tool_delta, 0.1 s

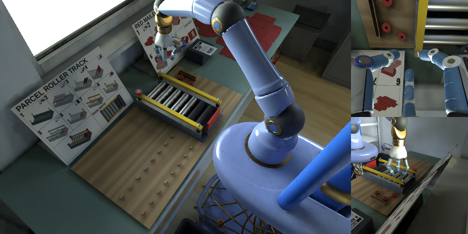R -42 724 896, 1 100 0, -89 1 -45, 39, tips 0 -28 146, 24 14 147, -24 14 146. Base. Camera 900, 0 79 61, 100 0 0

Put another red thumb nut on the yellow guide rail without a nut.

R492483536500500457501t500500500i500500500m500500500 B500500500
